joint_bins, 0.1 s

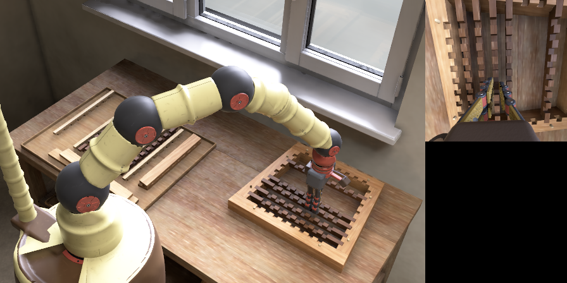R joints 32 43 29 65 1 42 -121, 618 -371 62, 0 1 -100, 100 -3 0, 13. Torso joints 259. Base. Camera -485 -761 1388, 59 43 -68, 58 -81 0

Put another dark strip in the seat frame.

128 128 128 128 128 128 128 18 128 128 128 128
